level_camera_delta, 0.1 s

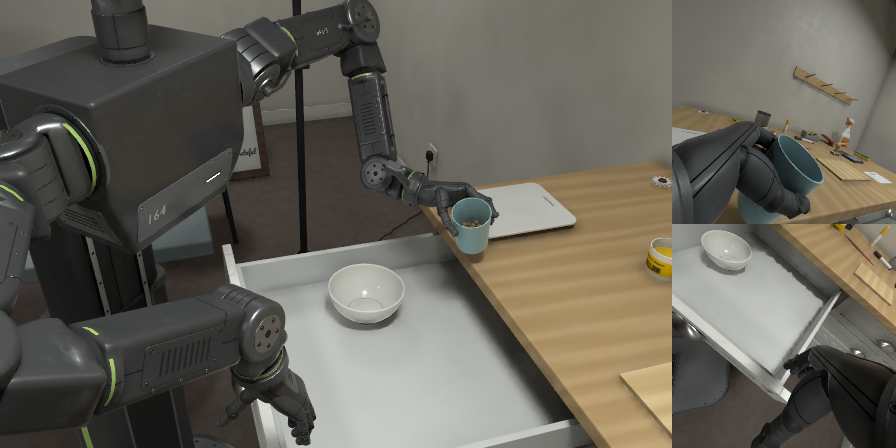R -93 653 537, -43 90 -4, 86 42 28, 81, tips 13 -11 103, 17 87 105, 4 89 105, -11 90 102, -24 88 86. L 242 610 937, 38 35 -86, -91 29 -28, 61, tips 13 -3 105, 17 -80 107, 4 -73 105, -11 -73 102, -22 -73 92. Camera 848, 0 55 84, 100 0 0

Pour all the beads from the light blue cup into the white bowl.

R500500499500500500500t500500500i500501499m500499500r500500500 L456512528514520495485t500489500i500502501m500509499r500501500l500499499
